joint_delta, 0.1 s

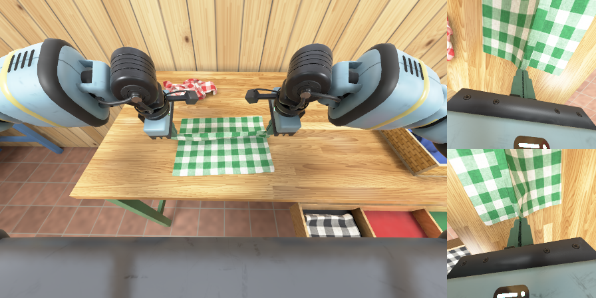R joints 115 38 -79 114 -106 93 -19, 514 -145 904, 26 1 -96, 96 4 26, 2. L joints 122 40 -88 116 -103 89 -12, 506 155 902, 26 1 -97, -96 -4 -26, 0. Torso joints 354. Base. Head 0 55. Camera 204 0 1244, 57 0 -82, 0 -100 0

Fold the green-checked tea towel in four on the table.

R482509491535491500528503 L484506490535483499530499 B500500500
